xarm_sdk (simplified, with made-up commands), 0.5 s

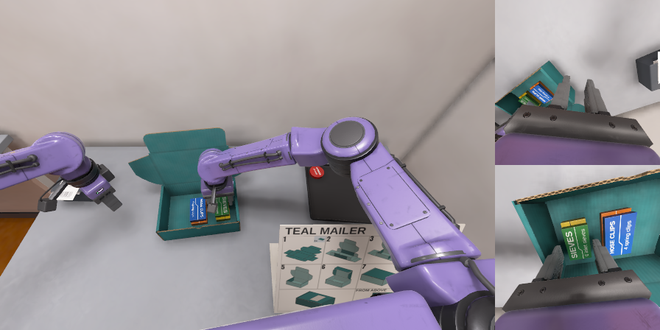R 486 25 66, 1 0 -100, 1 100 0, 57. L 464 317 197, 0 0 -100, 73 69 0, 30. Base. Head -9 53. Camera 124 -11 741, 59 -9 -80, -16 -99 0
right.set_servo_cartesian([485.5, 24.5, 66.2, 180.0, 0.3, 179.2])
right.set_gripper_position(514)
left.set_servo_cartesian([463.6, 317.0, 196.7, 179.9, 0.0, 133.3])
left.set_gripper_position(269)
base.move(0.0, 0.0, 0.0)
head.move(-9.0, 52.9)

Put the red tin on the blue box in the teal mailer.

right.set_servo_cartesian([481.4, -74.1, 126.2, 180.3, -0.2, 176.7])
left.set_servo_cartesian([463.3, 316.8, 196.6, 179.9, 0.0, 133.3])
base.move(0.1, 0.0, 0.0)
